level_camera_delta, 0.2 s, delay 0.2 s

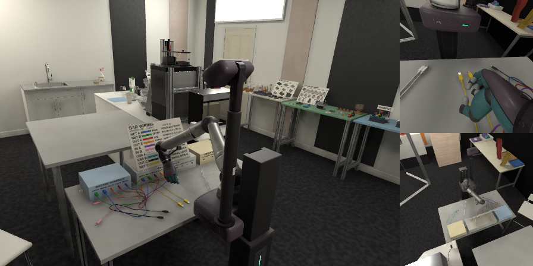R -97 814 1344, 41 90 13, 15 8 -99, 8, tips 17 31 106, 18 63 108, 6 44 74, -10 40 66, -21 39 59. Base. Camera 901, 1 34 94, 100 -4 0

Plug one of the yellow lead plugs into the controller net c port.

R515522466494561497501t499499500i500500500m500500500r500500499l500500499 B500500500
